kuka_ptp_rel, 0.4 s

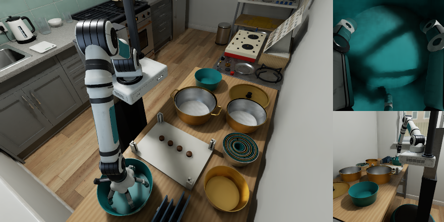R joints 50 43 106 0 31 -131, 387 -394 41, 0 1 -100, 16 99 1, 158, tips 0 -87 147, 83 -27 146, 51 71 147, -51 70 147, -83 -27 146. Torso joints 763. Base. Camera 706 -472 835, -43 52 -74, 79 61 -3

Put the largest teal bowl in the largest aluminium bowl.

PTP_REL {A1 -0.02, A2 1.27, A3 -0.40, A4 0.01, A5 -0.86, A6 0.01}
GRIP(157.8)
